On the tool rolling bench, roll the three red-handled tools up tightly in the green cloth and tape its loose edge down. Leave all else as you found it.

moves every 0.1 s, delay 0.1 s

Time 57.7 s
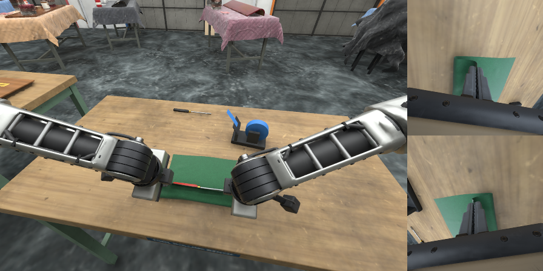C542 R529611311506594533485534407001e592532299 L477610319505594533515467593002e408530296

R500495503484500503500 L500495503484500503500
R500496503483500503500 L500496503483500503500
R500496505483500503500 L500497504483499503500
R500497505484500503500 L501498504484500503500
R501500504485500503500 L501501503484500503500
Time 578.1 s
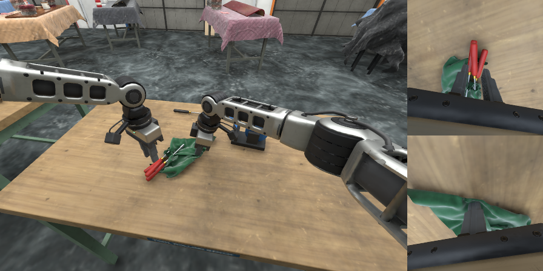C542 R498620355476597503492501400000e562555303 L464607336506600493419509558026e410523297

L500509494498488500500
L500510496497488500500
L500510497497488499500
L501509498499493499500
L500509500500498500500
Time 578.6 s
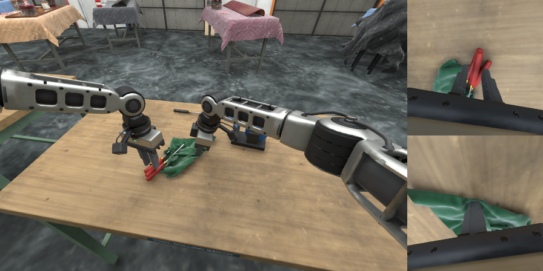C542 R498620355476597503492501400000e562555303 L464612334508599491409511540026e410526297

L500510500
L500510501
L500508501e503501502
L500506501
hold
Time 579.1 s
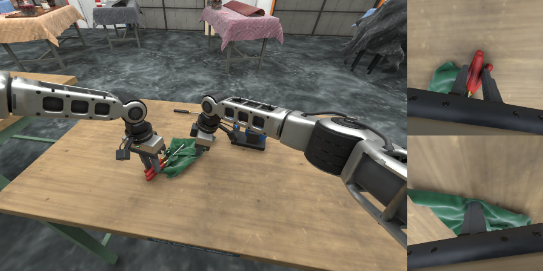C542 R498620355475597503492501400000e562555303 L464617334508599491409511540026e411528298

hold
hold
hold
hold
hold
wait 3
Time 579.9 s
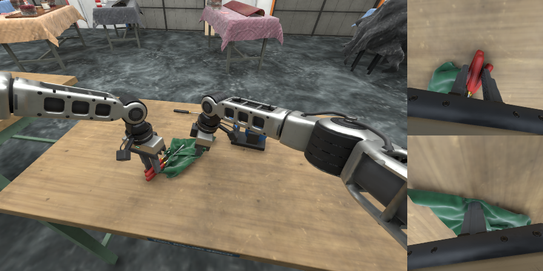C542 R498620355475597503492501400000e562555303 L464617334508599491409511540026e411528298

hold
hold
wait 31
L500501500500500500493
L500501500500500500487
L500501500500500501500
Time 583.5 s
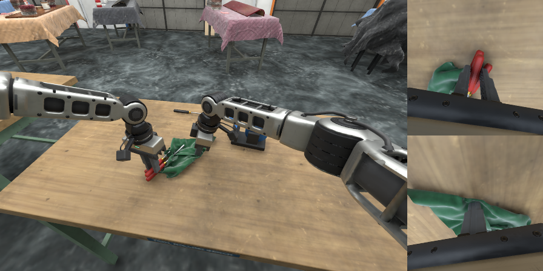C542 R498620355475597503492501400000e562555303 L464617334508599491409511540014e411528298

L500501500500500501493
hold
L500501500500500500493
hold
L500502500500500501500
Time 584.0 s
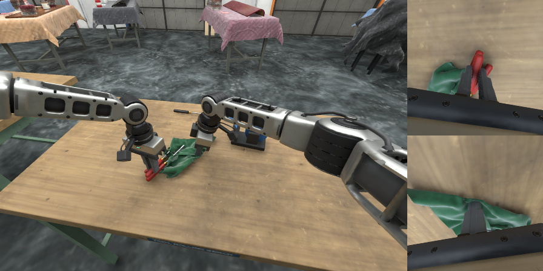C542 R498620355475597503492501400000e562555303 L464617334507599491409510540013e411528298

hold
hold
hold
hold
hold
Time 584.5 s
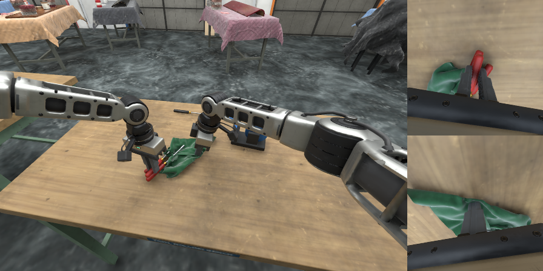C542 R498620355475597503492501400000e562555303 L464617334506599492409509540013e412528299

hold
hold
hold
hold
hold
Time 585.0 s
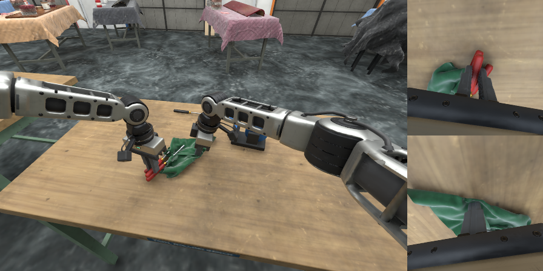C542 R498620355475597503492501400000e562555303 L464617334506599492409509540013e412528299

L500498500
L501495500
L501494501
L501494500
L501494500
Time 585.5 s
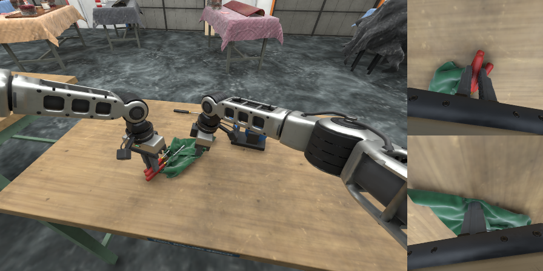C542 R498620355475597503492501400000e562555303 L464615334506599491409509540013e411527298

L500495500
L500496500
L500497500
L500498500
hold
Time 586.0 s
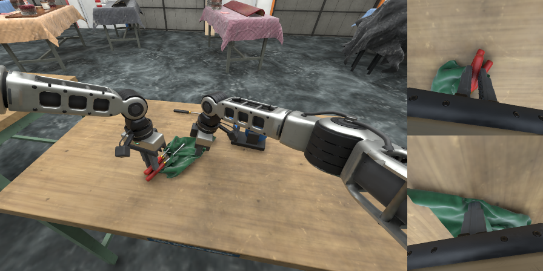C542 R498620355475597503492501400000e562555303 L464612334506599491409509540013e411526298

L500499501
hold
hold
hold
hold
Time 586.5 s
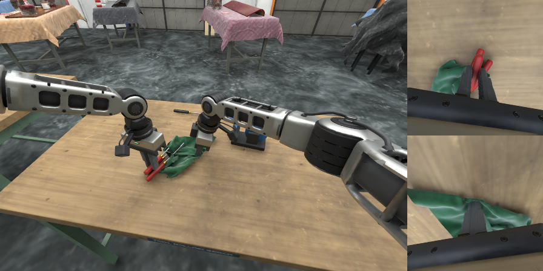C542 R498620355475597503492501400000e562555303 L464612334506599491409509540013e411525298

hold
hold
hold
hold
hold
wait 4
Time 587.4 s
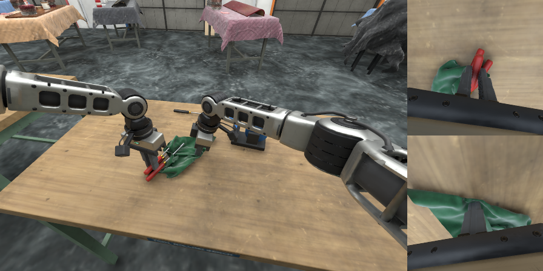C542 R498620355475597503492501400000e562555303 L464612334506599491409509540013e411526298

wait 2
L499500501498500495500
L499500501496500490500
L499500501495500488500
L499500501495500488500
L499500501495500488500
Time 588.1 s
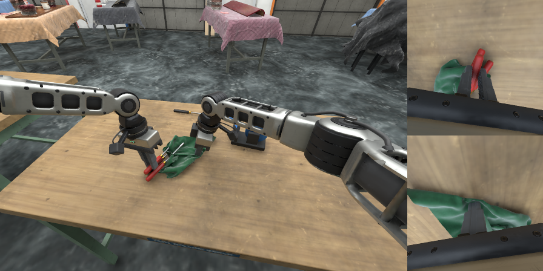C542 R498620355476597503492501400000e562555303 L464612334520597485411524539013e406530295

L499499501495500488500
L500499500495499488500
L500499500494500489500
L500499501494500489500
L501499500495500488500e498508498
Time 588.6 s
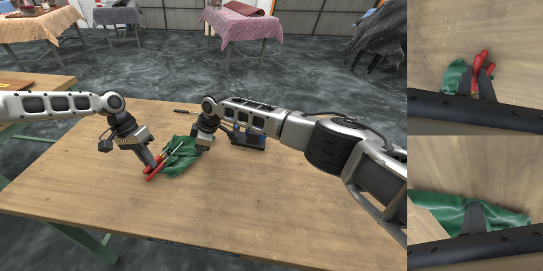C542 R498620355475597503492501400000e562555303 L464612334541588476419547535013e403537292

L501499500495500488500e498510498
L500499500495500489500e499512498
L500499500495500489500e500512499
L501498500495500488500
L502498499495500488500
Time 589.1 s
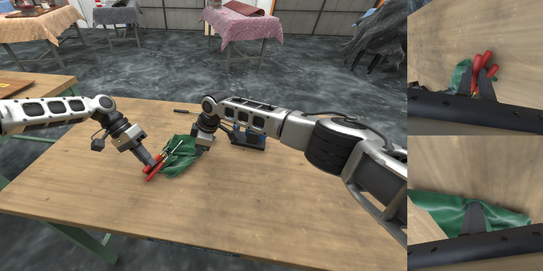C542 R498620355476597503492501400000e562555303 L464611334559574468432567530013e402543291

L502497500495500489500
L501499500497500494500
L501500500499500498500
hold
hold
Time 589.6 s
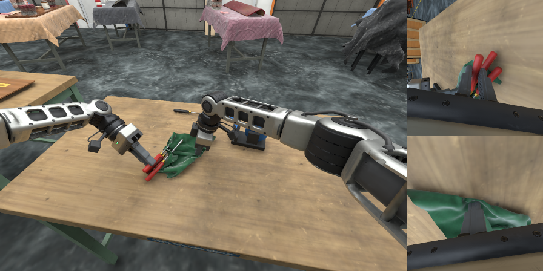C542 R498620355476597503492501400000e562555303 L465610333568564464442577526013e403546291

hold
R501505500499499500500 L500502502503499506500
R501505500498498500500 L501504503506498512500
R501505500498497501500 L501505503508498514500
L501505503508498514500
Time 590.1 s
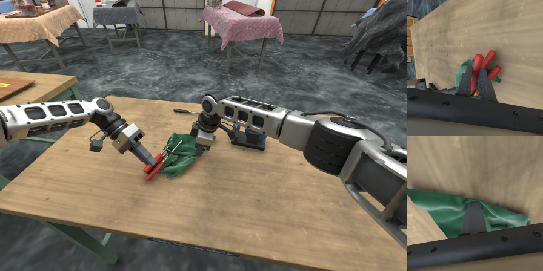C542 R498620355475597501494499400000e561555303 L465611334561573469432568529013e402542291

R501506500499498500500 L501504503507497514500e501482503
R501506500499498500500 L501503503507497514500
R501506500499498501500 L501503503507498514500
R501506500498497501500 L500503503507498514500
L500503503507498514500
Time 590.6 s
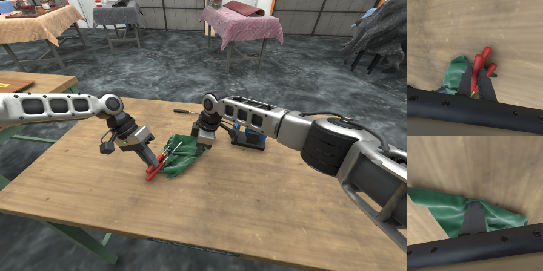C542 R498620355473596498498497400000e559555303 L465613335539591483416542533013e404533293

R500507500499498500500 L499503503507498514500
R500507500499498500500 L500503503506498513500
R501507500499498501500 L501503503505497511500
L501503503504497510500
R501507500499499500500 L501502503504497510500
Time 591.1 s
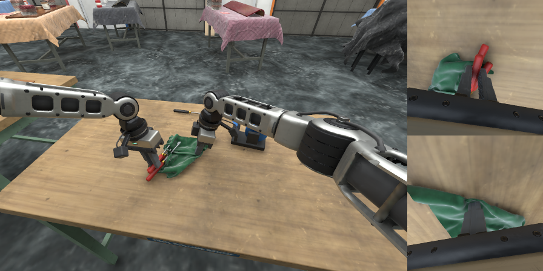C542 R498620355472596495502496400000e558555303 L466614337516599495407517532013e409527297

L500502503504497510500
L500503503504498510500e511499506
L500503503504498510500
L500501503504497510500
L499500503504497510500e512499506
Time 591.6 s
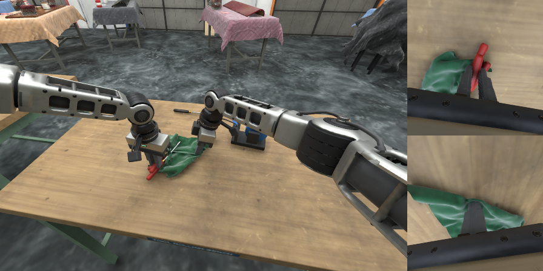C542 R498619355472596495503495400000e558555303 L466615338497600503404496528013e417524301

L499500503504498509500e509504505
L499501502502498505500e505504503
L499501500501499502500
L498500500
L497500501
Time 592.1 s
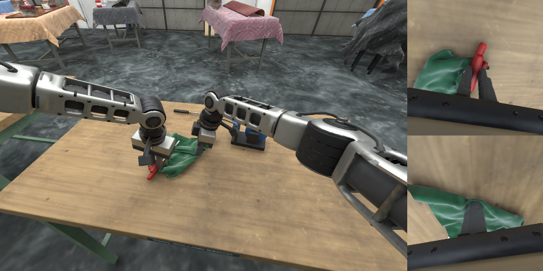C542 R498620355472596495503495400000e558555303 L465615338486599507404484524013e419526302

L497500501
L497500501
L496500501
L496500501
hold
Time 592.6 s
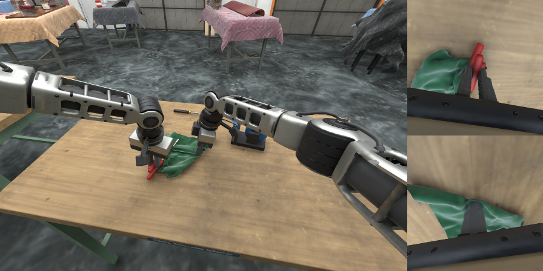C542 R498620355472596495503495400000e558555303 L463615338486599507404484524013e417526302

L498500501
hold
hold
hold
hold
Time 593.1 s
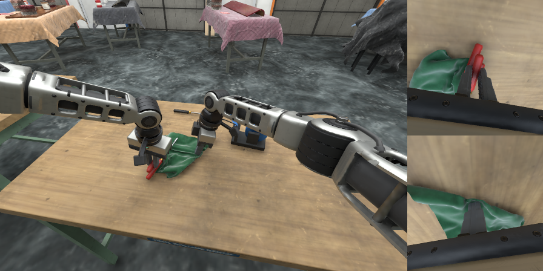C542 R498620355472596495503495400000e558555303 L463615338486599507404484525013e417526301

hold
hold
hold
hold
hold
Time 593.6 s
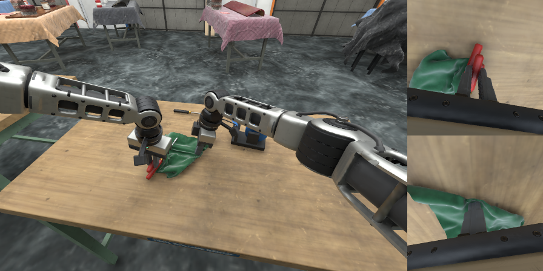C542 R498620355472596495503495400000e558555303 L463615338486599507404484525013e417526301

hold
hold
hold
hold
hold
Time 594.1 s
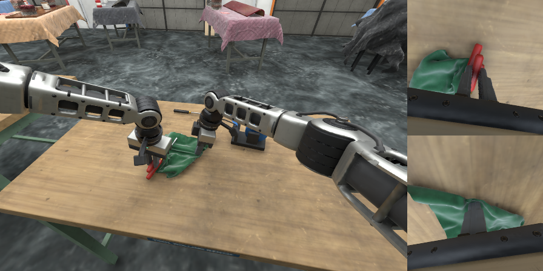C542 R498620355472596495503495400000e558555303 L463615338486599507404484525013e417526301

hold
hold
hold
hold
hold
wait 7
